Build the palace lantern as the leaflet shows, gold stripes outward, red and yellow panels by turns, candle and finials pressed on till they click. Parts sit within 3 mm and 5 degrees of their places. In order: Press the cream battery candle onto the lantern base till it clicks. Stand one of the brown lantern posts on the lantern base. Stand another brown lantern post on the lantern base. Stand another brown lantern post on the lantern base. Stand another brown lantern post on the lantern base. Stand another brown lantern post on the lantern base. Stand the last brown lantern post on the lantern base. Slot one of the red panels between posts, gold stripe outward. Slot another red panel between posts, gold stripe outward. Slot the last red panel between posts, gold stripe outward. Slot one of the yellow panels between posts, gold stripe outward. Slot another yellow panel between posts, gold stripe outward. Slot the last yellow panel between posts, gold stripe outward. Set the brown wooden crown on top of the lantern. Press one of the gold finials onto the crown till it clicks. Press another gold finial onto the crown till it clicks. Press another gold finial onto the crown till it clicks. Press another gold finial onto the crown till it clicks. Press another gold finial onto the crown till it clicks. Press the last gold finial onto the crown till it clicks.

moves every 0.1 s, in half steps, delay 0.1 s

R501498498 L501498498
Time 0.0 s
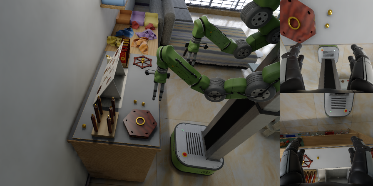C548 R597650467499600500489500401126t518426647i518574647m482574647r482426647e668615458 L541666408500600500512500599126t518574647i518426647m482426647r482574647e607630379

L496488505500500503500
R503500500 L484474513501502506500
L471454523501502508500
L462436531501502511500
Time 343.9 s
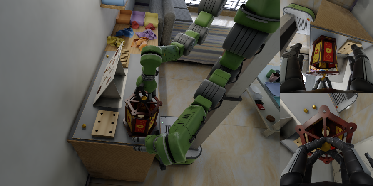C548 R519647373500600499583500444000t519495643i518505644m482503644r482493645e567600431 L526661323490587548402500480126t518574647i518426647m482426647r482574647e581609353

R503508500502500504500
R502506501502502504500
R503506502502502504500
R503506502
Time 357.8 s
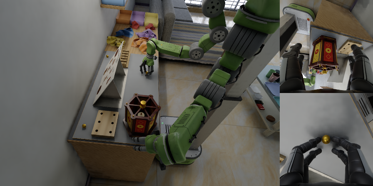C548 R530704494489599490569500428024t518480647i518521647m482522646r482479646e610637478 L526661324490587548402500480126t518574647i518426647m482426647r482574647e581609352

Rt500505500i500495500m500496500r500504500
Rt500499500i500499499m500496500r500504500
Ri500500499m500496500r500504500
Rm500496500r500504500
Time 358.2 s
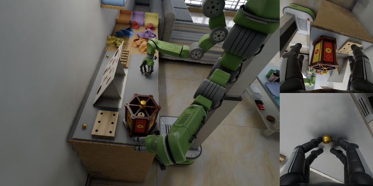C548 R530704494489599490569500428019t518483647i518518647m482517646r482483646e610636478 L526661324490587548402500480126t518574647i518426647m482426647r482574647e581609352

Rm500496500r500505500
Rt500501500m500496500r500505500
Rm500496500r500505500
Rm500496500r500505500
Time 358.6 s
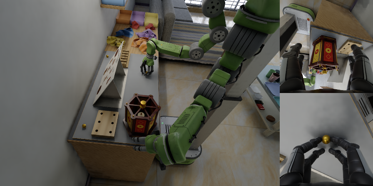C548 R530704494489599490569500428021t518481647i518518646m482513646r482489646e610637478 L526661324490587548402500480126t518574647i518426647m482426647r482574647e581609352

Rm500496500r500505500
Rm500496500r500505500
Rm500496500
Rm500495500
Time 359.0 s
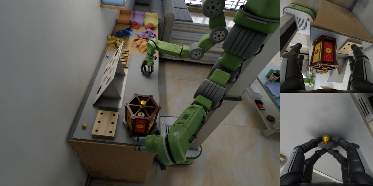C548 R530704494489599490569500428021t518482647i518519646m482509647r482494647e610637478 L526661324490587548402500480126t518574647i518426647m482426647r482574647e581609352

Rt500505498i500494498m500495497r500506497
Rt500512496i500485495m500486493r500515492
Rt500517493i500477490m500478487r500524486
Rt500517493i500476490m500478487r500524486
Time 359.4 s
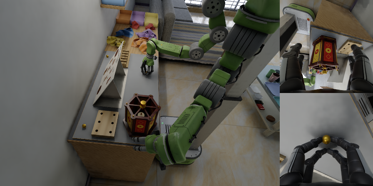C548 R530704494489599490569500428016t518484646i518517646m482507646r482496646e610637478 L526661324490587548402500480126t518574647i518426647m482426647r482574647e581609352

Ri500476489m500477487
hold
Ri500477490
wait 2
R502480501
R501460498
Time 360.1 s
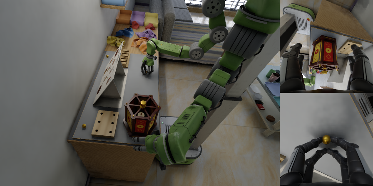C548 R530704494489599490569500428015t518485646i518516646m482506646r482496646e610637478 L526661324490587548402500480126t518574647i518426647m482426647r482574647e581609352

R497440488
R493428474
R487428459498498499500
R485436445498496499500
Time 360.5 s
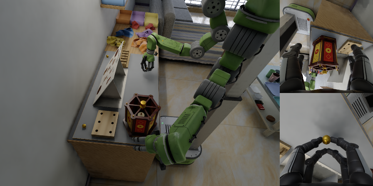C548 R529691490489599490569501428015t518485646i518516646m482506646r482496646e610634478 L527661324490587548402500480126t518574647i518426647m482426647r482574647e581609352

R483446435
R483452428
R482454427498498499500
R482452429497496500500
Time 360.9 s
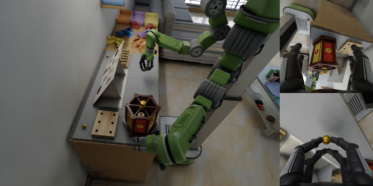C548 R525680475490599490570500429015t518485646i518516646m482506646r482496646e607632479 L526661324490587548402500480126t518574647i518426647m482426647r482574647e581609352

R479452433497496500500
R477454433500496500500
R477454433500496500500
R478454431
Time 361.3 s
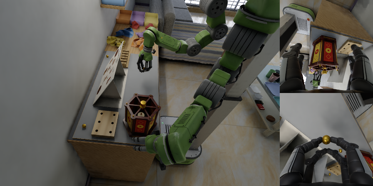C548 R520670460490599490573501431015t518485646i518516646m482506646r482496646e600629478 L527661324490587548402500480126t518574647i518426647m482426647r482574647e581609352

R481452431497498500500
R485454429497496500500
R484458426
R483464422498496499500
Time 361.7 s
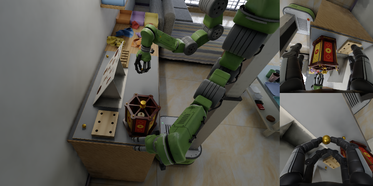C548 R515660445490599490574500433015t518485646i518516646m482506646r482496646e591626474 L526661323490587548402500480126t518574647i518426647m482426647r482574647e581609352

R480472423498496499500
R478476421499496502500
R475476422499496502500
R474472420499496502500
